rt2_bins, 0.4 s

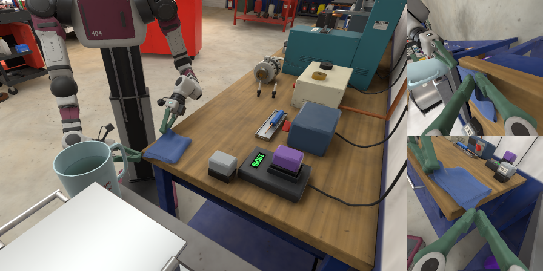R 462 56 890, 10 93 -36, 99 -6 10, 0. L 341 159 907, 61 -50 -62, -53 33 -78, 2. Camera 1132 157 1453, -79 16 -59, 20 98 0

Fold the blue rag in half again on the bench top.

0 128 128 128 128 128 128 255 134 124 128 128 128 128 254
